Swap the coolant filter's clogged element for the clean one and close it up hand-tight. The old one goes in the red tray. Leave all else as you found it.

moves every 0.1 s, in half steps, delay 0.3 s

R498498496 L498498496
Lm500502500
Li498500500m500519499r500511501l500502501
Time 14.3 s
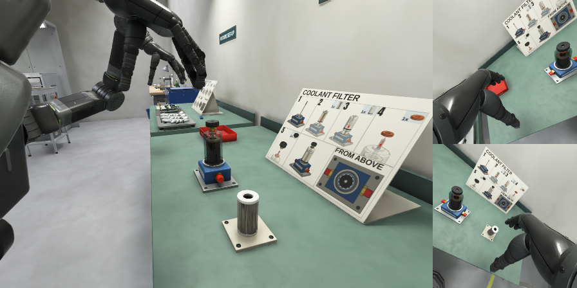C518 R477500345499600500596501529096t515488623i521606624m504606625r487607622l472604602e460498275 L455504459500600500404500472096t515512623i521394624m504394625r487393622l472396602e389517476

Li496500500m500544485r500542494l502524507
R497498499 Li495500500m502556462r502564467l506554496
Li496500500m502543456r503553448l507562468
Lm502519467r502525453l504539454
Lr501504475l501513464
Lm500501493l501500483
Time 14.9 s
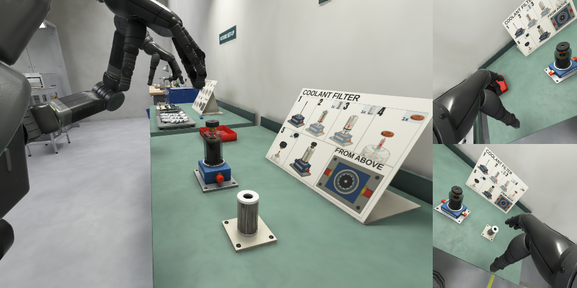C518 R477500345499600500596501529096t515488623i521606624m504606625r487607622l472604602e460498275 L455504459500600500404500472077t515512623i517395624m505446601r488448605l476435606e389517476

Lt500498501i500502501m500500496r500500497l501500495
L504498494500502500500t500499500i500501500
L510500484500506500500t500498501i500502501l500500498e496488500
L521502470500512500500e495480498
L531502458502516499500t500497501i499500500e500478496
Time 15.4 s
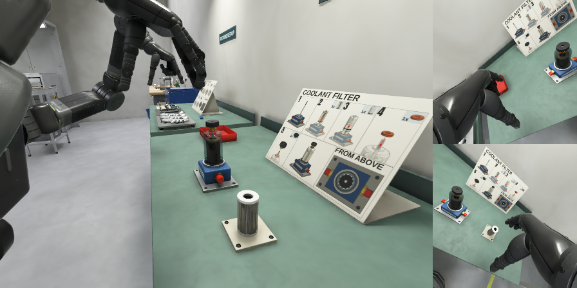C518 R477500345499600499596501529096t515488623i521606624m504606625r487607622l472604602e460498275 L455504459500600500404500472071t515512623i515395624m506456575r490460567l479461561e389517476

L543504443500522500500t500495501i500504501m500500499r500500499e514478488
L549510433500526500500t500491502i500509502m500500497r500499498l500499498e523478484
L556506428499528498500t500498501i500503501m500501500r500499500l501500500e536486478
L556508428499528498500t500488502i500511502m500500499r500500499l501500499e547494472
L558506429499528498500t500501499i500499499m500500501r500500501l500500501e553500467
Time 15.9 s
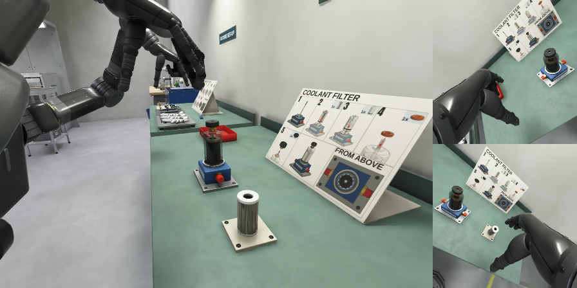C518 R477500345499600499596501529096t515488623i521606624m504606625r487607622l472604602e460498275 L462505450499600500401499485064t515507625i515400625m506456574r490460566l478461560e390512475

L561504430500528500500t500496501i500504501e553498463
L560506428502528499500t500487501i500512501m500500498r500500498l500500498
L558510429502528499500t500500499i500500499m500500501r500500501l501500500
L558508431499528498500t500504498i500496498r500500501
L556508432499528498500t500508498i500492498
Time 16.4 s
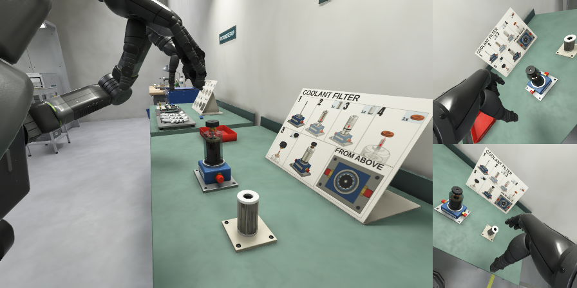C518 R477500345499600500596501529096t515488623i521606624m504606625r487607622l472604602e460498275 L478507432499600500400499509055t515501626i515406627m506456574r490460566l478461559e401510467

L554508433499528498500t500501499i500499499l500500501
L550510435499528498500t500497500i500503500
L540524449499522498500t500496500i500503500
L523542469t500496500i500504500
L507548488
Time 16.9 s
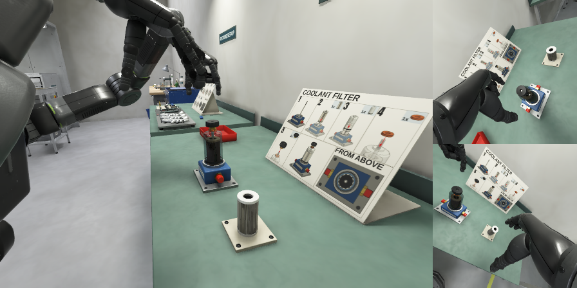C518 R477500345499600500596501529096t515488623i521606624m504606625r487607622l472604602e460498275 L492510415500600500406500533052t515499625i515408626m506456574r490460566l479461560e415509455

L499542498t500497500i500503500e494524514
L496526502t500492500i500507500m500500499r500500499l500500499
Lt500479499i501520499m500500497r500500497l500500497
Lt500498500i500502500m501500500r500500499l500500499
Lt500505500i500494500m500500501r500500501l500500501
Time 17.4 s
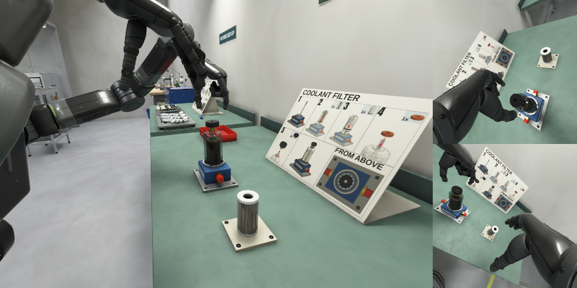C518 R477500345499600500596501529096t515488623i521606624m504606625r487607622l472604602e460498275 L497520409500600500408500540045t515494625i515412626m506456574r490460566l479461560e419514452

hold
hold
hold
L496496500
L496494500
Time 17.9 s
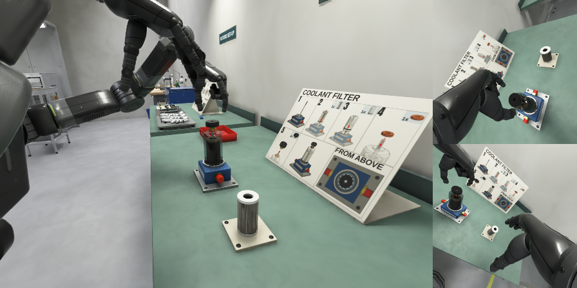C518 R477500345499600500596501529096t515488623i521606624m504606625r487607622l472604602e460498275 L497521410500600500408501540042t515492625i515414626m506456574r490460566l478461560e418515453

L496496500
hold
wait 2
L496512500
L496526502t500492500i500507500m500500499r500500499l501500499
L496536502t500498500i500501500m501500500r500500499l501500500
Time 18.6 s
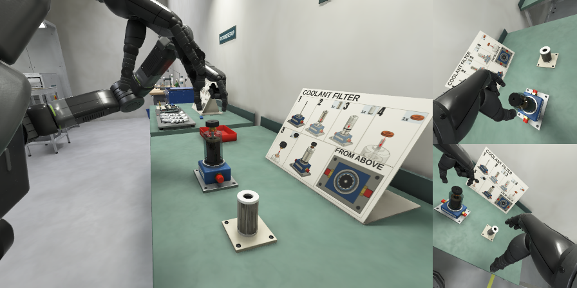C518 R477500345499600500596501529096t515488623i521606624m504606625r487607622l472604602e460498275 L496520410501600500408501540042t515492625i515414626m506456574r490460566l478461560e418515453

L498534501501500502500t500496500i500503500r500501500
L496534502t500497499i500503499r500500501
L496530502t501484498i501517498m500500498r500500498l500500498
L496520502t500499500i500502500m499500500r500499500l499500500
Ll500500501
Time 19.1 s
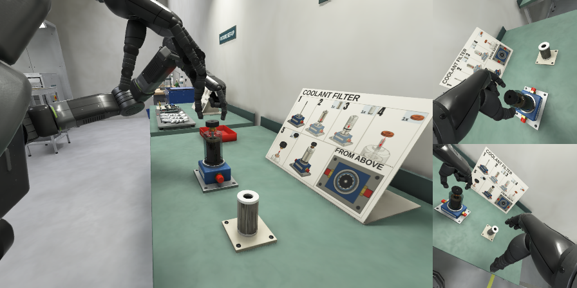C518 R477500345499600500596501529096t515488623i521606624m504606625r487607622l472604602e460498275 L496528410500600500408500540037t515488625i515417626m507456574r490460566l479461560e417519455

Li499494501r500500501l500500501
Li500497500
Li500499500
Li500501500
L498494496i500501500
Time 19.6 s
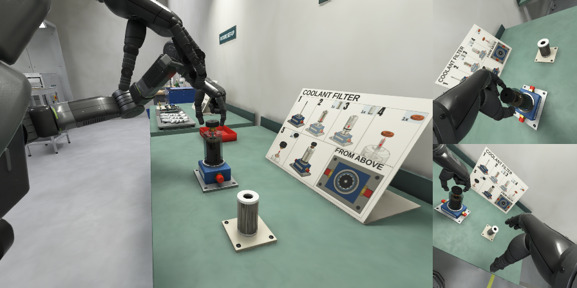C518 R477500345499600500596501529096t515488623i521606624m504606625r487607622l472604602e460498275 L496531410500600500408500540034t515486625i515419626m506456574r490460566l479461560e416522456

Lt500495500i500505500
L498494496
Li500505500
Lt500496500i500506500
L497498499t500496500i500506500
Lt500496500i500501500
Lt500495500
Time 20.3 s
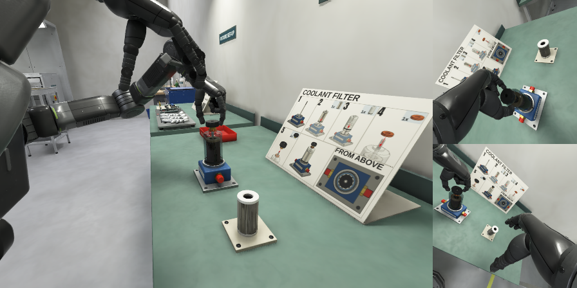C518 R477500345499600500596501529096t515488623i521606624m504606625r487607622l472604602e460498275 L496531410500600500408500540027t515482625i515423626m506456574r490460566l478461560e417521456

Lt500495500
Lt500490498i501514497m500500499r500500499l500500499
Lt502480494i503526493m500500497r500500497l501500497
Lt503471489i505535488
Lt503471490m500500497r500500497
Lt503470490i503532489m500500497r500500497l501500498
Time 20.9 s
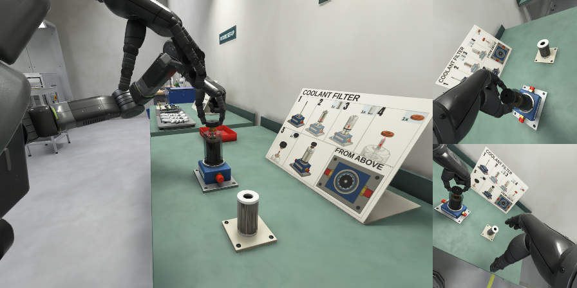C518 R477500345499600500596501529096t515488623i521606624m504606625r487607622l472604602e460498275 L496531410500600500408500540021t515476625i515425626m506456574r490460565l478461559e417521456

Lm500500497l501500498
Lt507471490i496532488m500500497r500500497l500500498
Lt509470490m500500497r500500497l500500498
hold
Li506531490m500500497r500499497l500499498
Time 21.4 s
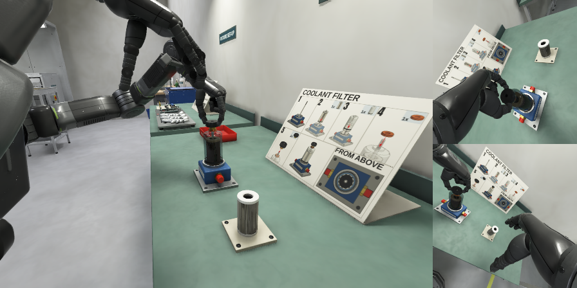C518 R477500345499600500596501529096t515488623i521606624m504606625r487607622l472604602e460498275 L496531410500600500408500540019t511476624i521428626m506456569r490460561l479461555e417521456

hold
Lt503470490m501500497l500499498
hold
Li501532489m500499498r499499499l500499499
hold
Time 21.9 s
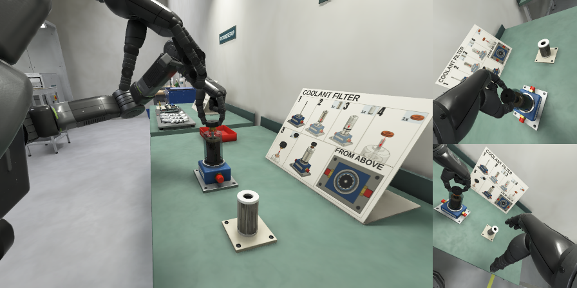C518 R477500345499600500596501529096t515488623i521606624m504606625r487607622l472604602e459498275 L496531410500600500408500540020t518476624i518427626m506456565r491459557l479460552e417521456

hold
L496496500500492500500r500498499l500499500
L496496500500486500500
L496496500499488498500
hold
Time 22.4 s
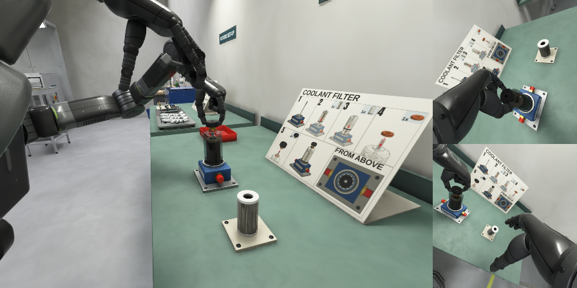C518 R477500345499600500596501529096t515488623i521606624m504606625r487607622l472604602e459498275 L496531410500600500408500540020t517476624i514427625m506455562r490458556l478459551e417521456

L496496500500498500500
Lt502471490
hold
L496496500500496500500
L496496500499488498500
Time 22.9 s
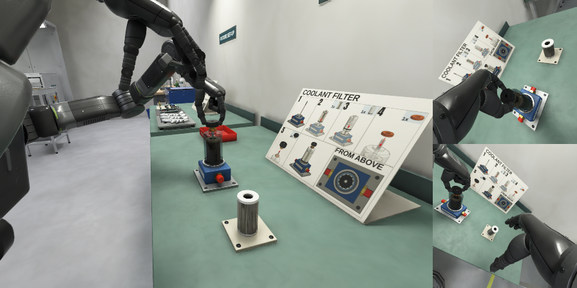C518 R477500345499600500596501529096t515488623i521606624m504606625r487607622l472604602e459498275 L496531410500600500406500534020t517476624i514427625m506455562r490457556l478458551e416521456

L495496498499486498500t501471490
hold
hold
hold
L496496500500492500500
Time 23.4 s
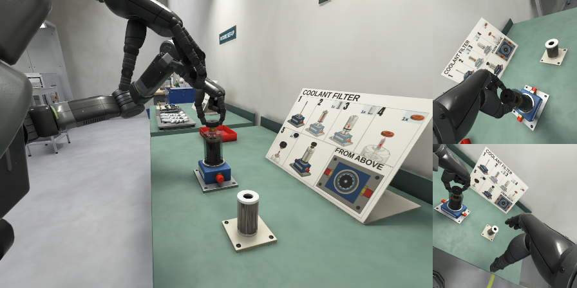C518 R477500345499600500596501529096t515488623i521606624m504606625r487607622l472604602e459498275 L496531410500600500404500527020t516476624i514427625m506455562r490457556l478458551e416521456

L496496500500484500500
hold
hold
hold
Lt502476492i505528492
Lt501480494i504524494
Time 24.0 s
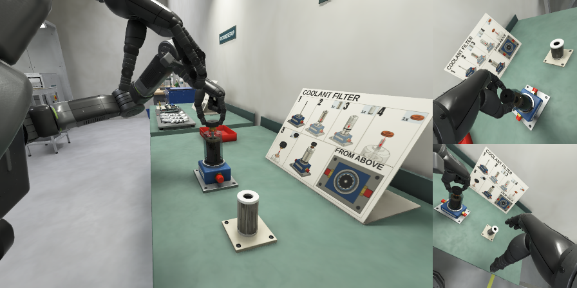C518 R477500345499600500596501529096t515488623i521606624m504606625r487607622l472604602e459498275 L496531410500600500402500520020t516476624i514427625m506455562r490457556l478458551e416521456

Lt501483495i504521495
L497496499t501485496i503519495
Lt500486497i502518496
Lt500487497i502517496
L497496499t500488497i502516497
Li502515497
Lt500489497
Lt500489498
Li502514497
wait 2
L497496499500492500500
L497496499500480500500
L497496499500470500500
L496496500500466500500
L498496501500466500500
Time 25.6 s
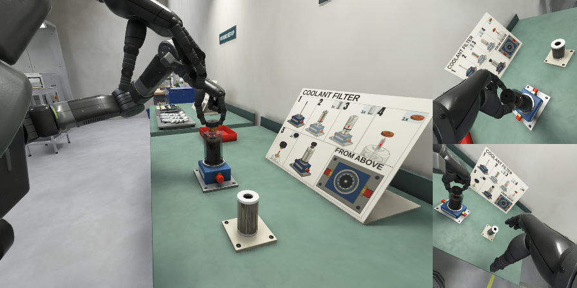C518 R477500345499600500596501529096t515488623i521606624m504606625r487607622l472604602e459498275 L496531410500600500402500519021t516477624i515427625m506455562r490457556l478458551e417520456

L498496501502466499500
L498496501502466499500
L498496501500468500500
L498496501500466500500
L498496501500466500500t503489498i501513498
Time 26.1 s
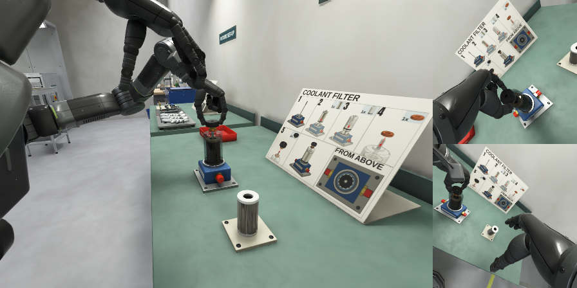C518 R477500345499600500596501529096t515488623i521606624m504606625r487607622l472604602e459498275 L496531410500600500400500491021t515477624i515427625m506455562r490457556l478458551e418518454

L498496501500466500500
L496496502500466500500
L497496499502466499500
L497496499502468499500
L497496499500468500500
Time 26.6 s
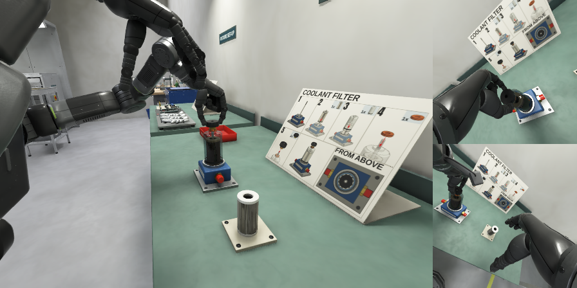C518 R477500345499600500596501529096t515488623i521606624m504606625r487607622l472604602e460498275 L496531410500600500407500463022t516478624i515427626m506455562r490457556l478458551e421516450

L498496501500466500500
L498496501500466500500
L497496499500468500500
L496496500500474500500
Lt500487497
